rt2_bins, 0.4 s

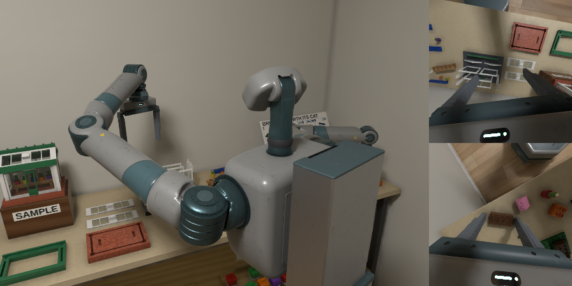R 180 -735 819, 0 0 -100, 81 59 0, 84. L 668 82 1123, 0 0 -100, 0 100 0, 128. Base. Camera -455 619 1561, 73 -59 -35, -63 -78 -2

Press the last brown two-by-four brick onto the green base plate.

0 128 128 128 128 128 128 150 128 128 128 128 128 128 0 128 128 128
